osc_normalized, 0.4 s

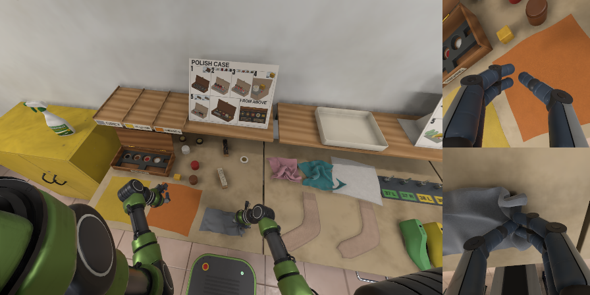R 346 -64 820, 0 0 -100, -5 -100 0, 0, tips 0 -7 145, 12 4 145, -12 4 146. L 419 354 930, 57 0 -82, -53 -77 -37, 6, tips 0 12 145, 12 -11 146, -12 -11 146. Base. Camera 105 11 1811, 59 9 -80, 14 -99 0

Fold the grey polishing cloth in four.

[0.010, 0.129, 0.165, -0.159, -0.002, 0.025, 1.00, 0.000, 0.000, 0.000, 0.000, 0.000, 0.000, 0.000, 0.000, 0.000, 0.000, 0.000, 0.000, 0.000, 0.000, 0.000, 0.91, 0.000, 0.000, 0.000, 0.000, 0.000, 0.000, 0.000, 0.000, 0.000, 0.000, 0.000, 0.000]
